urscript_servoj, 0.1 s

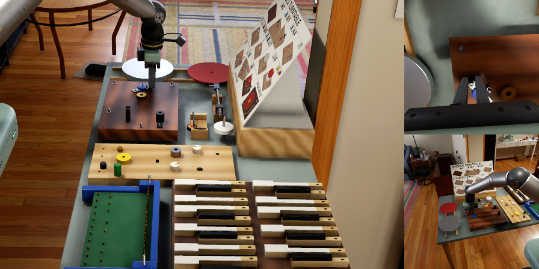R joints -55 54 -17 74 18 55 32, 488 453 824, -1 0 -100, 4 -100 0, 13. Torso joints 484. Base. Camera 542 -1275 1673, 5 86 -51, 100 -4 5
servoj([-0.9637, 0.9493, -0.3012, 1.2832, 0.3064, 0.9566, 0.5595])
rq_move(225)
set_torso([0.484])
set_base([0.000, 0.000, 0.0000])

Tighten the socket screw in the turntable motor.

servoj([-0.9208, 0.9430, -0.2190, 1.2748, 0.2230, 0.9521, 0.2310])
set_base([0.000, 0.000, 0.0001])
